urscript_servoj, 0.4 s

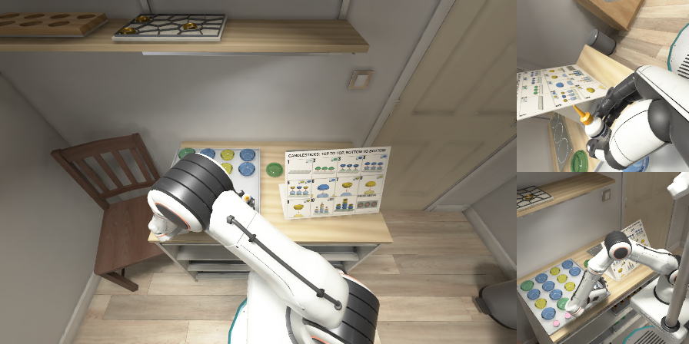R joints -61 50 103 -79 106 -126, 447 206 135, 82 -56 -11, -54 -72 -44, 28, tips 22 38 177, 34 86 179, 9 89 178, -14 60 83, -30 57 75. Torso joints 586. Base. Head 0 50. Camera 17 159 828, 64 0 -77, 0 -100 0
servoj([-1.0644, 0.8644, 1.8048, -1.3841, 1.8511, -2.1992])
rq_move(203)
set_thumb([0.022, 0.038, 0.177])
set_index([0.034, 0.086, 0.179])
set_middle([0.009, 0.089, 0.178])
set_ring([-0.014, 0.060, 0.083])
set_little([-0.030, 0.057, 0.075])
set_torso([0.586])
set_base([0.000, 0.000, 0.0000])
set_head([-0.0012, 0.8808])

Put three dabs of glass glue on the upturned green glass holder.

servoj([-1.1386, 0.8410, 1.9249, -1.4177, 1.7811, -2.3156])
rq_move(232)
set_thumb([0.023, 0.046, 0.175])
set_index([0.033, 0.081, 0.178])
set_middle([0.009, 0.086, 0.177])
set_little([-0.030, 0.058, 0.075])
set_base([0.000, 0.000, 0.0004])
